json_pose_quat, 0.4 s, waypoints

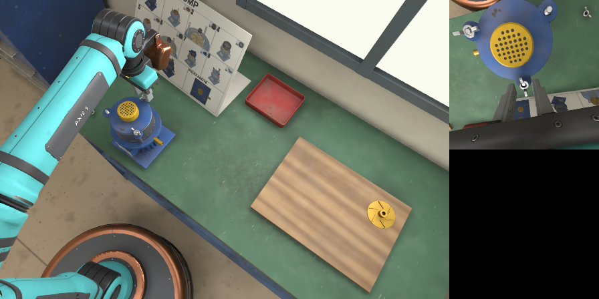R 602 -51 200, 0 0 -100, 34 94 0, 27. Camera 226 -367 922, 36 8 -93, 27 -96 2
{"arm": {"position": [0.602, -0.051, 0.200], "rotation": [0.001, -0.175, -0.985, 0.002], "gripper": 0.027}}

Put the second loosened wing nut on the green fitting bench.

{"arm": {"position": [0.602, -0.051, 0.194], "rotation": [0.000, -0.175, -0.985, 0.001], "gripper": 0.026}}
